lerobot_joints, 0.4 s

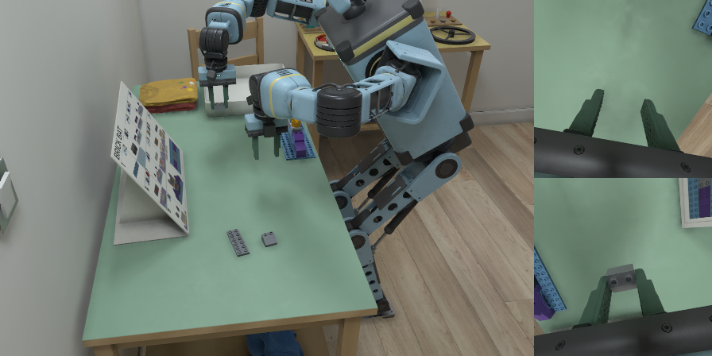R joints 137 11 -104 82 107 -81 -24, 541 -18 153, 0 0 -100, 100 3 0, 31. L joints 139 52 -110 126 -85 79 -11, 421 221 110, 0 0 -100, -99 -13 0, 48. Torso joints 345. Base. Camera 559 1457 893, -9 -81 -57, -99 12 -1
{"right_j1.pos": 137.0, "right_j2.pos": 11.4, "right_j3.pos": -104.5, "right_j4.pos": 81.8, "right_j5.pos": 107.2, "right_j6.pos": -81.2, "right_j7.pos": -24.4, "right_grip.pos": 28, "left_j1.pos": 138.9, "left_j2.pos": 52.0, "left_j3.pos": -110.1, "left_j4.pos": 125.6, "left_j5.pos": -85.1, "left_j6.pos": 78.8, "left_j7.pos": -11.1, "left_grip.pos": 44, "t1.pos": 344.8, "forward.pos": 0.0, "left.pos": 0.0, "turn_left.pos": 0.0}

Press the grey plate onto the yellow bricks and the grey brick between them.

{"right_j1.pos": 137.0, "right_j2.pos": 11.4, "right_j3.pos": -104.5, "right_j4.pos": 81.7, "right_j5.pos": 107.2, "right_j6.pos": -81.2, "right_j7.pos": -24.4, "right_grip.pos": 0, "left_j1.pos": 138.2, "left_j2.pos": 63.0, "left_j3.pos": -113.0, "left_j4.pos": 114.0, "left_j5.pos": -86.5, "left_j6.pos": 79.8, "left_j7.pos": -31.1, "left_grip.pos": 44, "t1.pos": 345.3, "forward.pos": 0.0, "left.pos": 0.1, "turn_left.pos": 0.0}
